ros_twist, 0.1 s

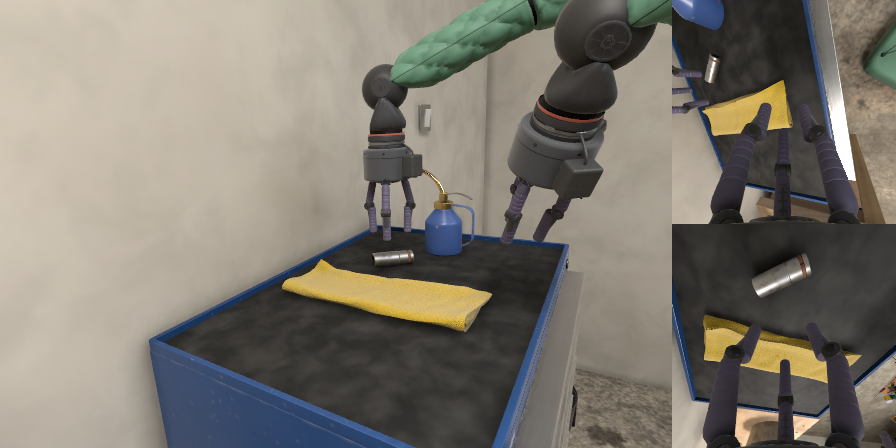R 568 -573 94, 0 1 -100, -100 -10 0, 59. L 465 -344 143, -6 -48 -87, -81 53 -24, 36. Camera 793 110 289, -18 -95 -24, -98 20 -6

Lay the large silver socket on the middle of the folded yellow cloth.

right_twist: {linear: {x: -0.045, y: -0.122, z: -0.058}, angular: {x: -0.04, y: 0.01, z: 0.70}}
right_gripper: {position: 0.079}
left_twist: {linear: {x: 0.000, y: 0.000, z: 0.000}, angular: {x: 0.00, y: 0.00, z: 0.00}}
left_gripper: {position: 0.036}
